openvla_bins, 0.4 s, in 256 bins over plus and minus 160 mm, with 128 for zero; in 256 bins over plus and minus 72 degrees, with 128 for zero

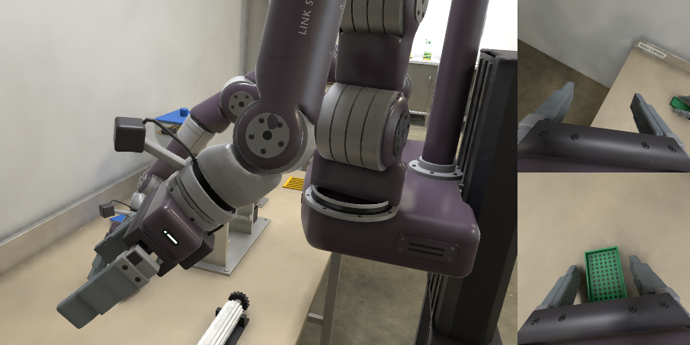R -310 230 936, -36 89 -26, -86 -21 47, 82. L -159 102 441, -78 60 18, -3 -33 94, 94. Base. Camera 570, 6 -94 -34

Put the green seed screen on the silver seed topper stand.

128 128 128 128 128 128 114 128 128 128 128 128 128 255 128 128 128
